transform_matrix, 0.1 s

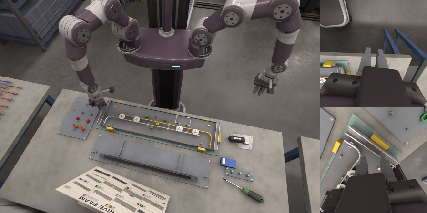R 323 -330 92, 0 1 -100, -75 -66 -1, 31. L 165 533 162, 0 -1 -100, 27 96 -1, 16. Base. Camera 805 87 1015, -49 -8 -87, -12 99 -2
right matrix: 0.661 -0.750 0.000 0.323 -0.750 -0.661 0.011 -0.330 -0.008 -0.007 -1.000 0.092; gripper: 0.031
left matrix: -0.962 0.272 0.001 0.165 0.272 0.962 -0.007 0.533 -0.003 -0.007 -1.000 0.162; gripper: 0.016
base: 0.000 0.000 0.000

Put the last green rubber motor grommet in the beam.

right matrix: 0.607 -0.795 -0.006 0.299 -0.795 -0.607 0.004 -0.380 -0.007 0.002 -1.000 0.091
left matrix: -0.962 0.272 0.000 0.165 0.272 0.962 -0.005 0.533 -0.002 -0.005 -1.000 0.162; gripper: 0.015
